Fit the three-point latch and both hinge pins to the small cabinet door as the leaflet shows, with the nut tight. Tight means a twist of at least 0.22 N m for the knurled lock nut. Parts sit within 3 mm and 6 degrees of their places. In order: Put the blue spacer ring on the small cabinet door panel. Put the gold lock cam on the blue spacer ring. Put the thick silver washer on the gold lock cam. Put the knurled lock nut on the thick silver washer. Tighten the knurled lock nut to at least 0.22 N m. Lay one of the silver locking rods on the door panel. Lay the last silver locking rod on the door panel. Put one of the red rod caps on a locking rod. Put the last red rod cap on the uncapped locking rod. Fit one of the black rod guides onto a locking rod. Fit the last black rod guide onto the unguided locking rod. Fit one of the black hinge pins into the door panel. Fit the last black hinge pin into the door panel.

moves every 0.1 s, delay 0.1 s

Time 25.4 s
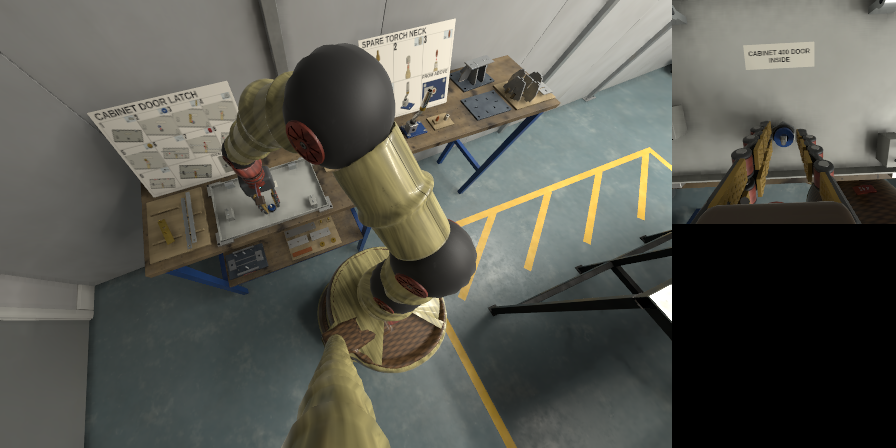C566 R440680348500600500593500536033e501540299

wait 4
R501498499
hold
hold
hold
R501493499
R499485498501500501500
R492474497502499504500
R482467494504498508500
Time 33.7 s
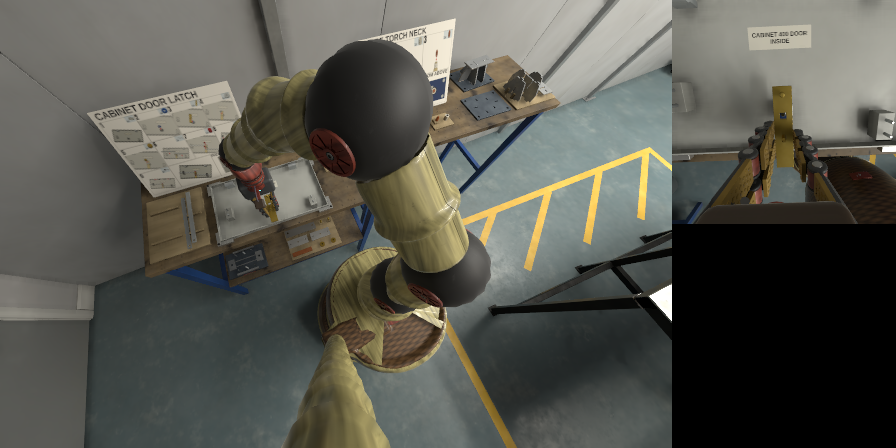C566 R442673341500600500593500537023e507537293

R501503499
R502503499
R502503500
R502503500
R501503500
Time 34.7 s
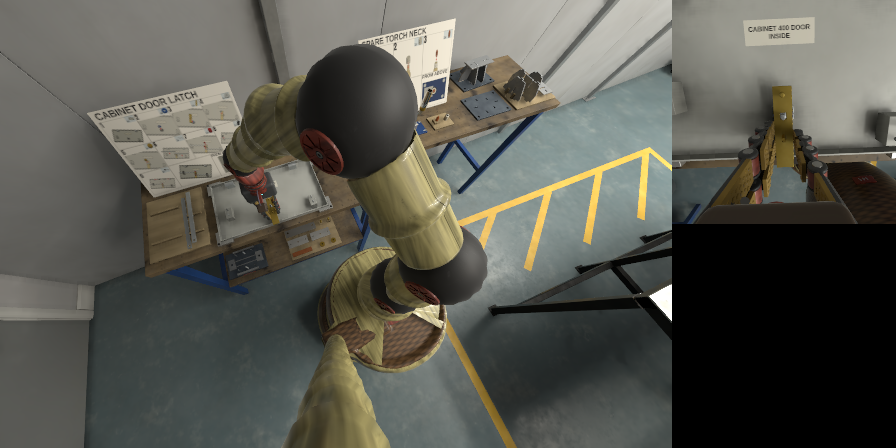C566 R442678341500600500593500537023e505538295

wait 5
R502498499500500500510
R501498499500500500509
R501498500
hold
hold
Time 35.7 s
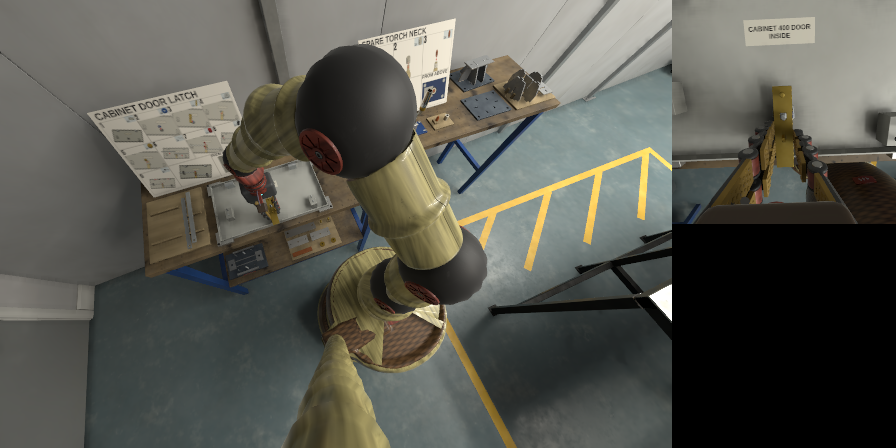C566 R442678341500600500593500537023e505538295

hold
hold
hold
R502493500
R503486501501500501500
R507476509503499503500
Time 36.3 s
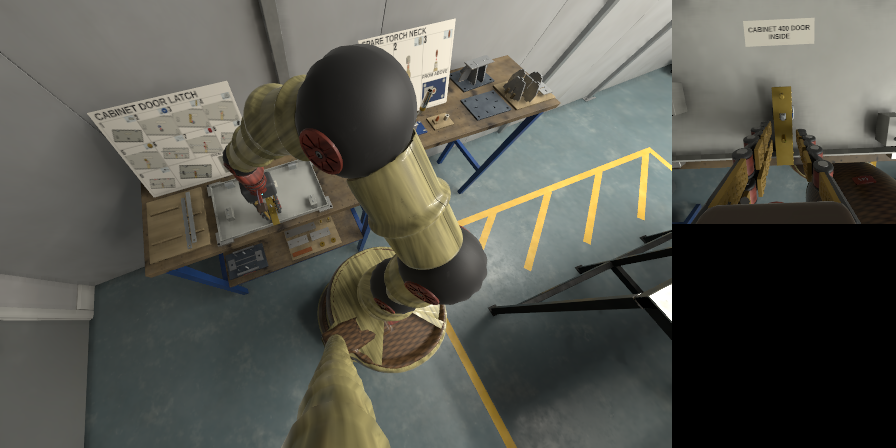C566 R442677341500600500593500537032e506537294

R513470518507498506496
R522473533512498510500
R529481545516498512500
R533488551517497511500
R534492553516497508500
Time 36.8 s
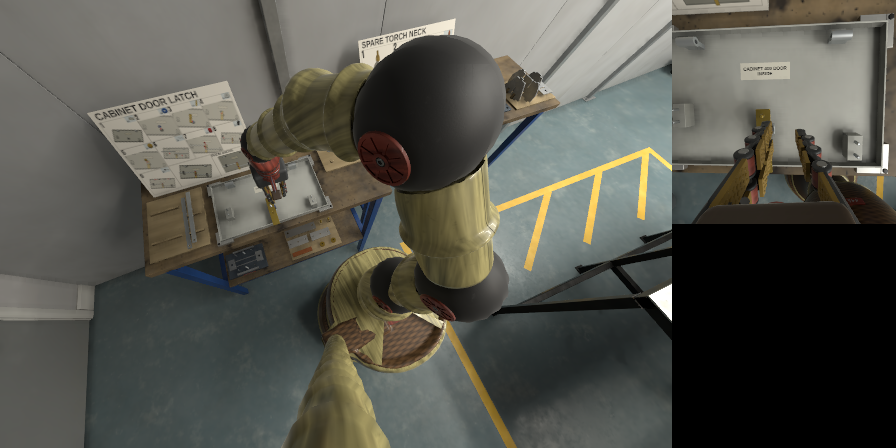C566 R450666354486598515591507540028e519533288

R534495553514497505500
R535497553511498501500
R536498553507498497500
R536499553502498494500
R536502553497497492500
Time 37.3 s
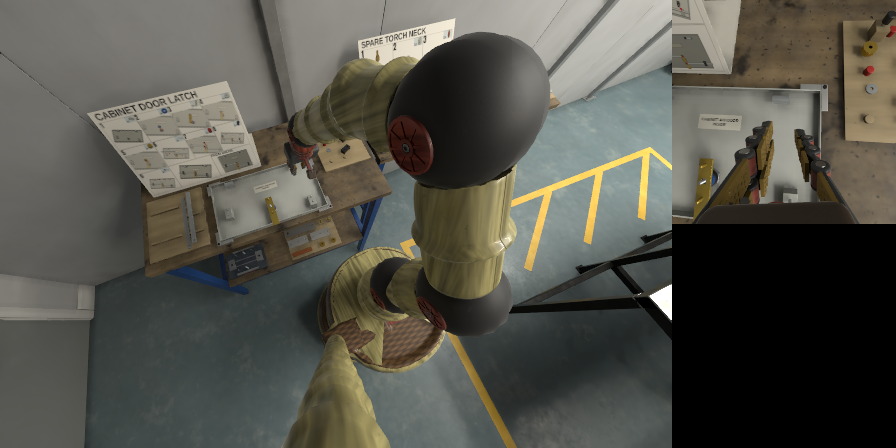C566 R466664382477592533589505546028e524534291

R536504552492497490500
R536506551486497489500
R535508549482498488500
R530514542483498489500
R524518532486498491500
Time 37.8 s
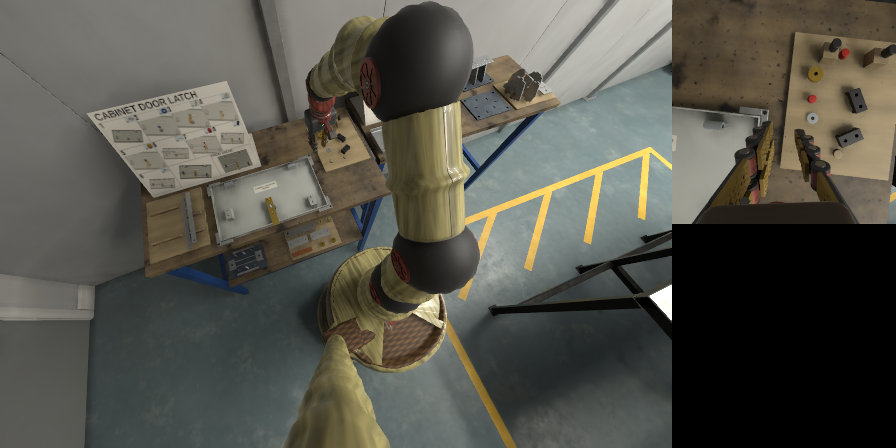C566 R484666408491599514586500551028e520540316

R515517517492499495500
R507514507497500498500
R502507500500500499500
R500501499
hold
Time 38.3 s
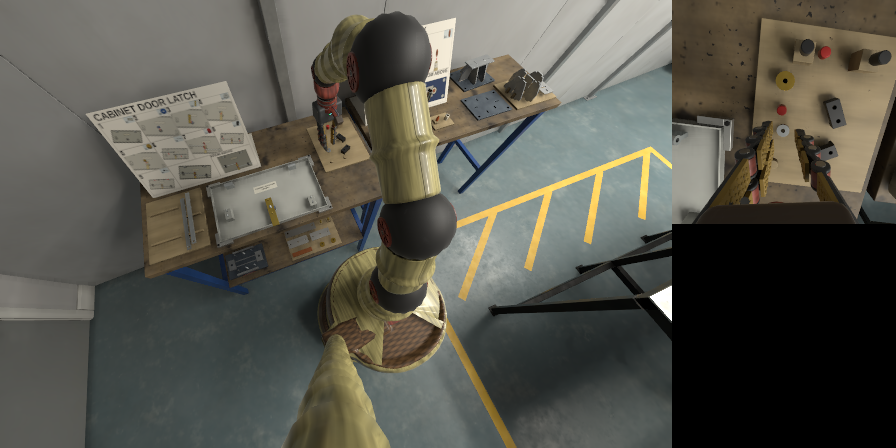C566 R490674417500600499585501552028e517549331

hold
hold
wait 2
R500499499
hold
hold
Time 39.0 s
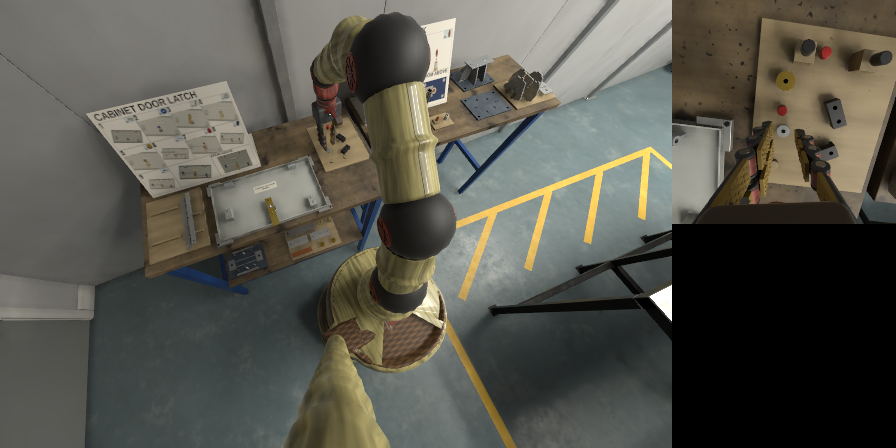C566 R490675417500600500585500552028e517549332

R500498499
hold
R500500499
R501505498
R501510498
R501512498
R500511499
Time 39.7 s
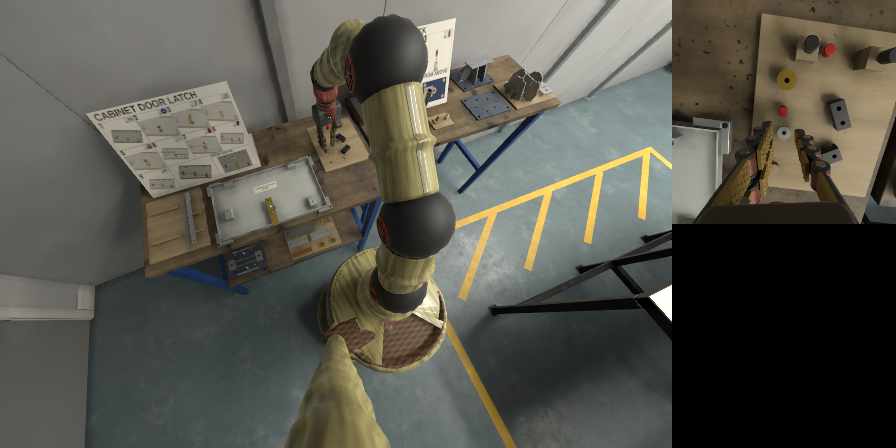C566 R490678417500600500585500552028e516550332

R500509499
R501506499
R501502499
hold
hold
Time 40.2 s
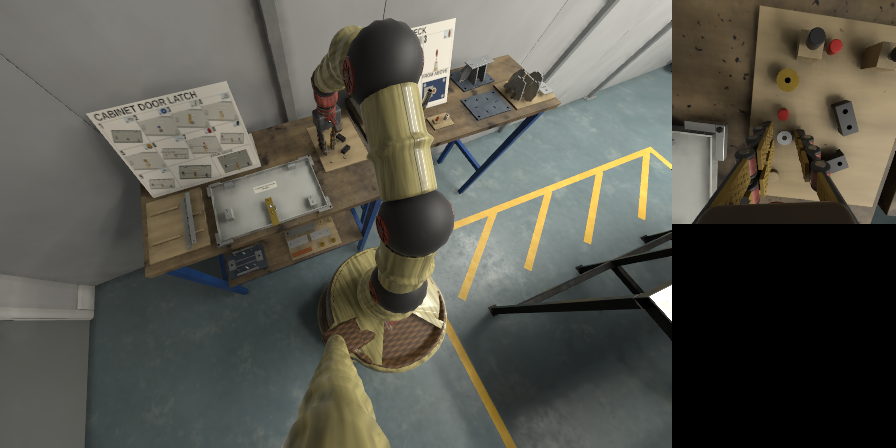C566 R490682417500600500585500552028e516552334

R501500499500500500490
R501500499500500500490
R501500499500500500490
hold
hold
R501499499500500500486
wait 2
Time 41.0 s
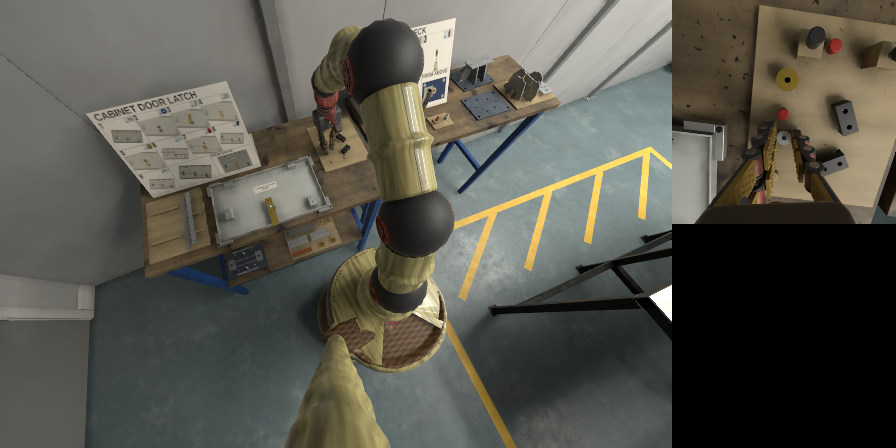C566 R490682416500600500585500553018e516552334

hold
hold
R500499500
hold
hold
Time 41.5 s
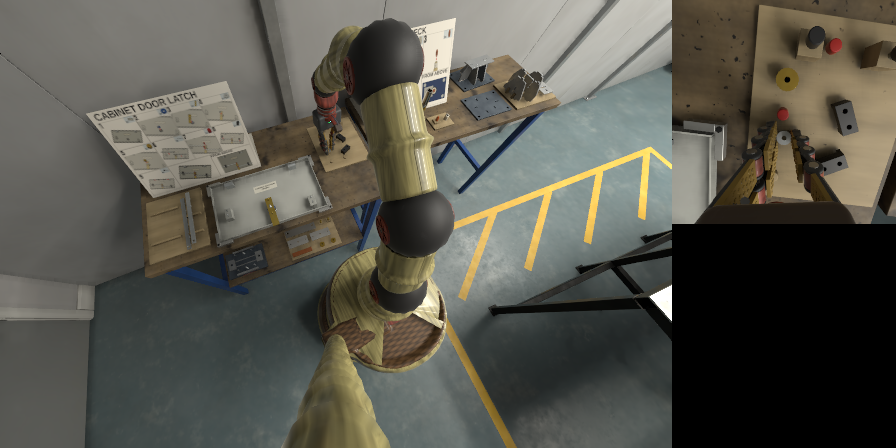C566 R490682416500600500585500552017e516552334

hold
R501493499
R500486498
R497474495502500501500
R492466488505500502500
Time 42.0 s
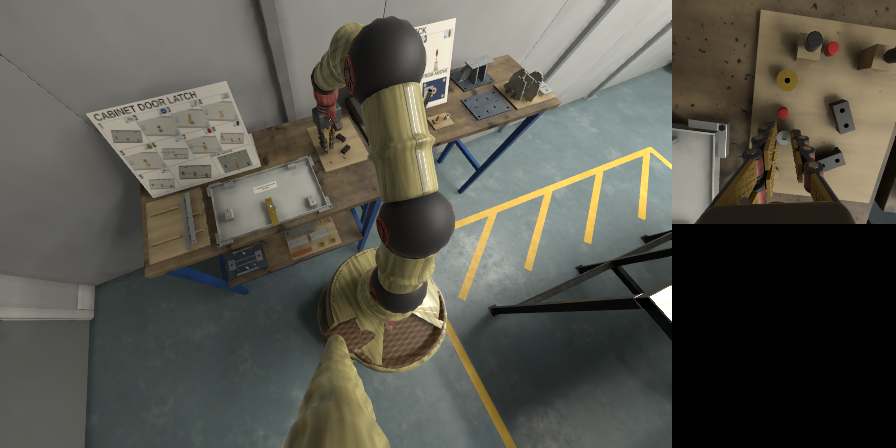C566 R490679416500600500585500552017e516551333

R483466476511500506500
R474472465517500509500
R468481457519500510500
R465488453517500510500
R463494452512500509500
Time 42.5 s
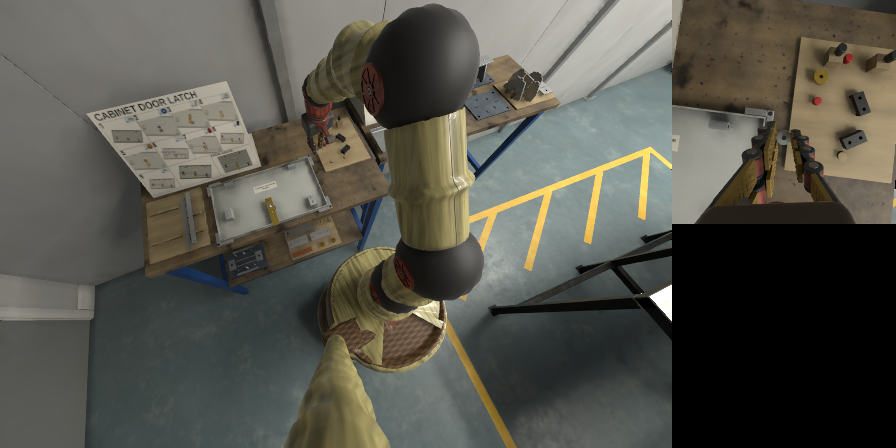C566 R478665401487596525585497552017e520538309

R463496452507500508500
R464498452501500506500
R464499451497499504500
R464501450492499500500
R465503450488500496500
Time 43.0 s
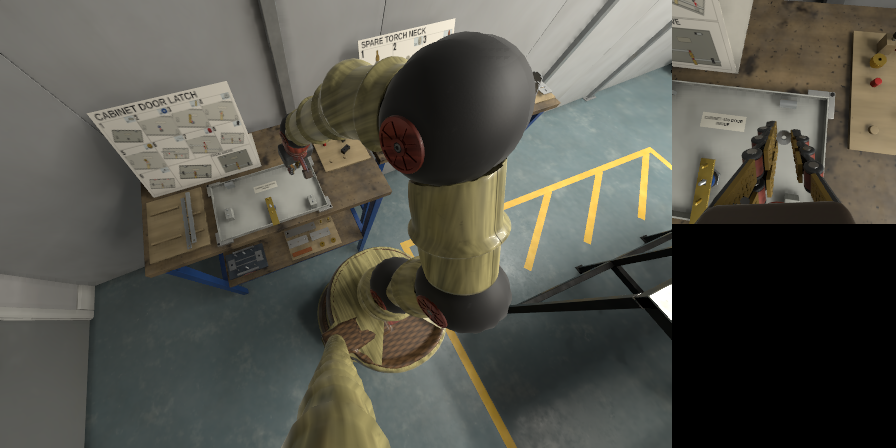C566 R459664376478592533586502552017e523534290

R465505450484500492500
R465506451481500489500
R470510457482500488500
R476513465485500489500
R486514477490500493500
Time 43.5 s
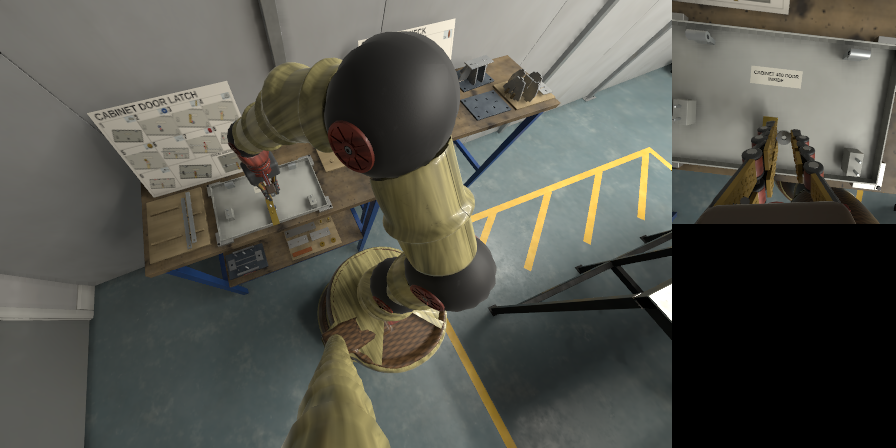C566 R442668352495600507586500551017e512535293

R494511488494501497500
R500507496
hold
hold
hold
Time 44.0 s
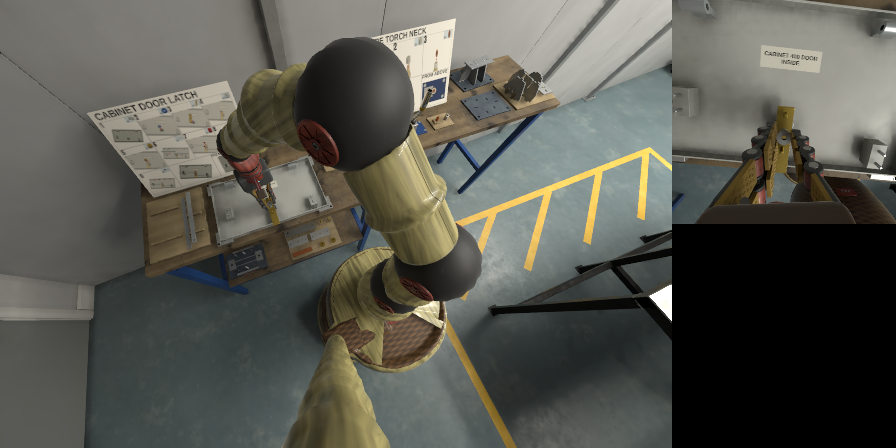C566 R440673348500600500587500550017e504538297

hold
R501499499
R501500500
R501502500
R501504500
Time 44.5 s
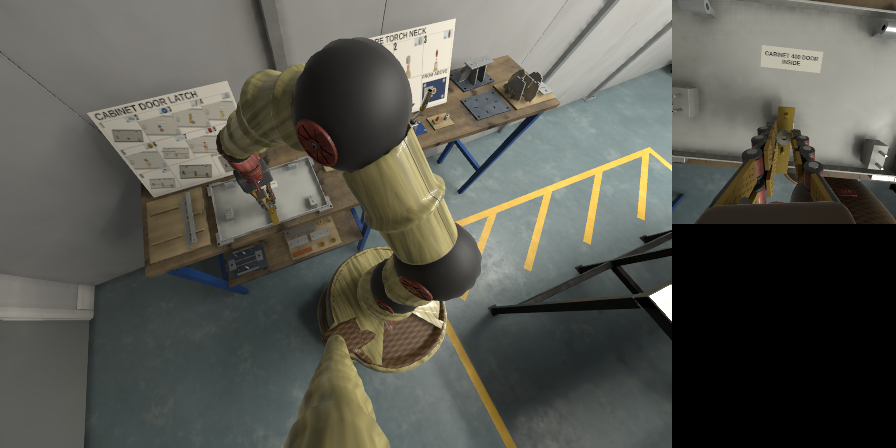C566 R439673348500600500587500550017e504538297

R501504499
R501503499
R502503499
R502504499
R501504499
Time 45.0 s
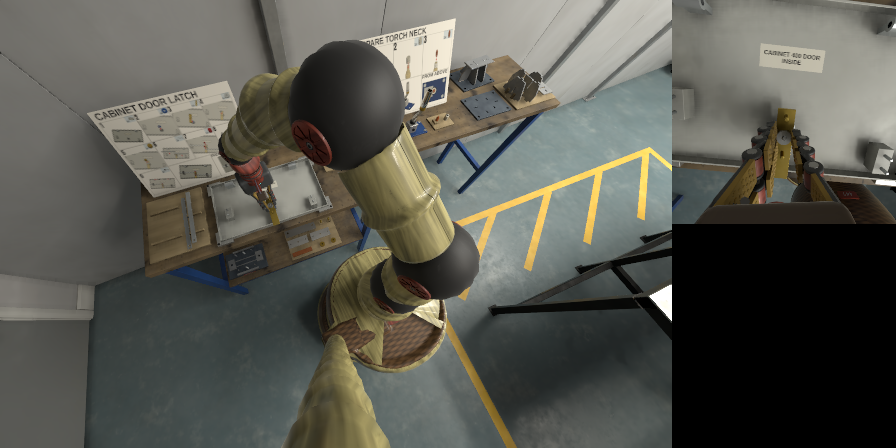C566 R439676348500600500587500550017e503539298

R501504500
hold
hold
R501498499
hold
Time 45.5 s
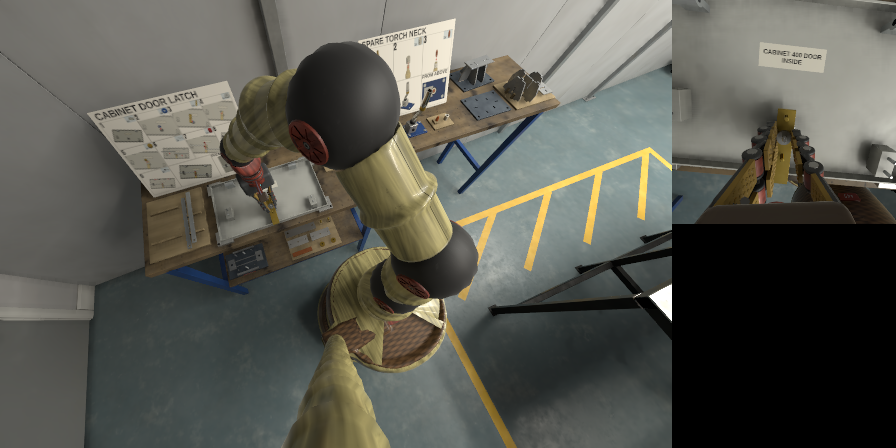C566 R439677348500600500587500550017e502540299

hold
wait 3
R502499499500500500510
hold
hold
hold
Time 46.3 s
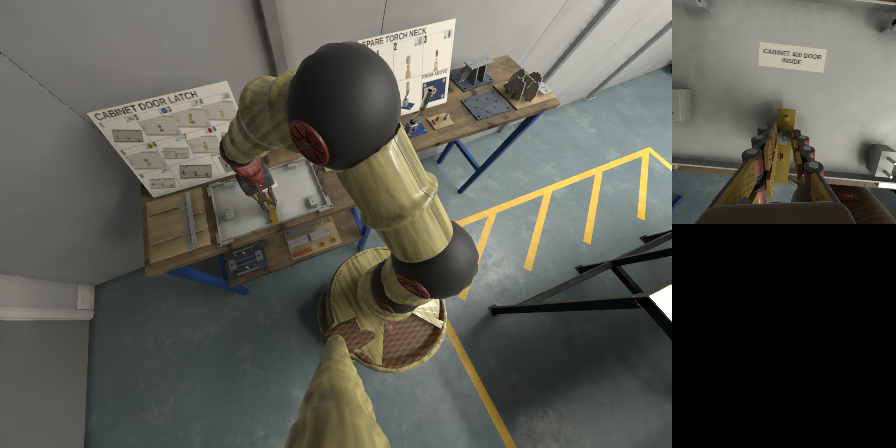C566 R439677348500600500587500550018e502540298

R501498500
hold
hold
hold
hold
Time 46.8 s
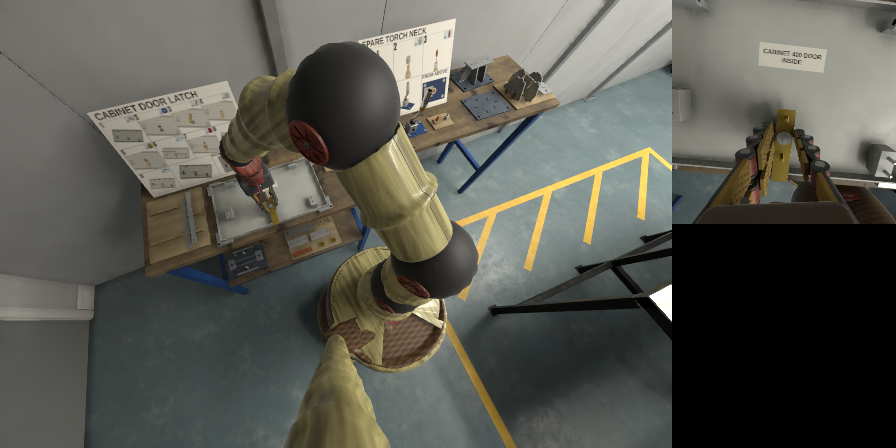C566 R439677348500600500587500550027e502540298

hold
hold
R502498500
hold
hold
hold
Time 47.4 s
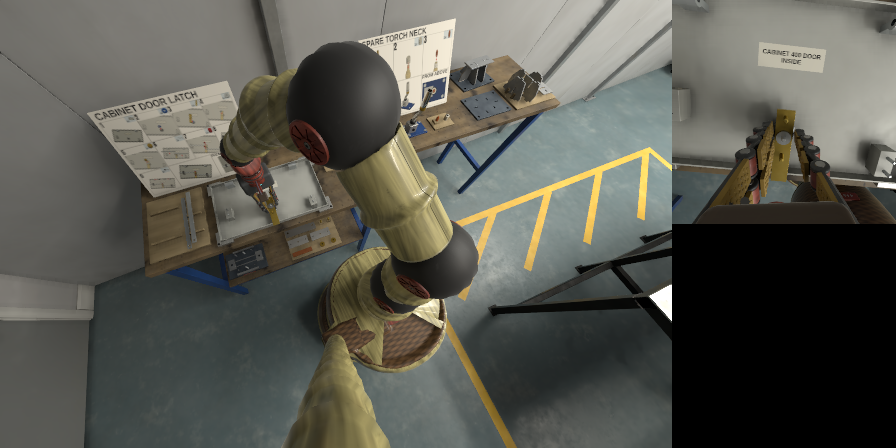C566 R440677348500600500587500550027e502540298

R502493500
R503485502501500501500
R507476512504501504500
R513471523508502507506
R520475539513503510500
R525483550516503513500
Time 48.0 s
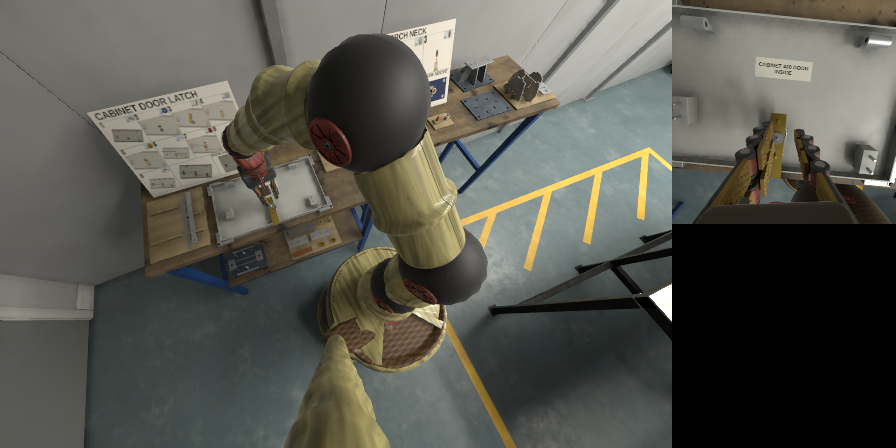C566 R442669353495600506587502549027e509536295

R528490556516504513500
R529493558514505511500
R529496558512505507500
R530496558509505504500
R530498557505505500500
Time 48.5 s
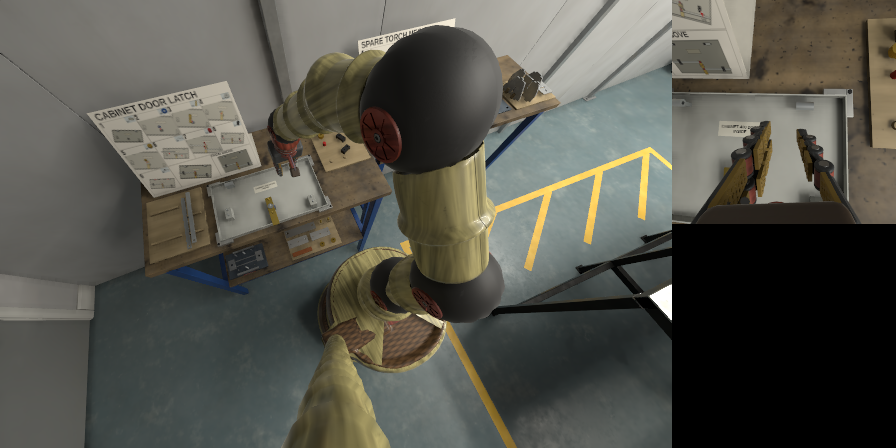C566 R454664381477593530590508544033e519535294

R531500557501505498500
R531502557496505495500
R531503556491505493500
R530504554486505492500
R529507551483504491500
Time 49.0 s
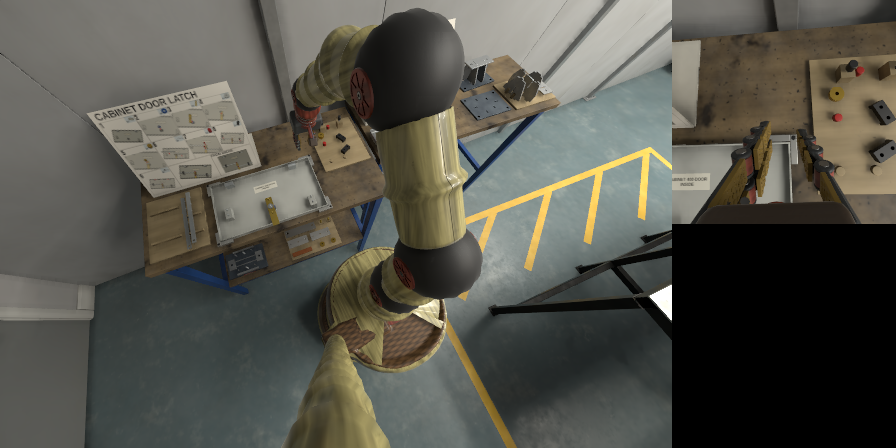C566 R469665411483594529593505536033e517540312

R526509546483504491500
R523511540484503491500
R516511526489503494500
R509511513495502496500
R504506503499501498500
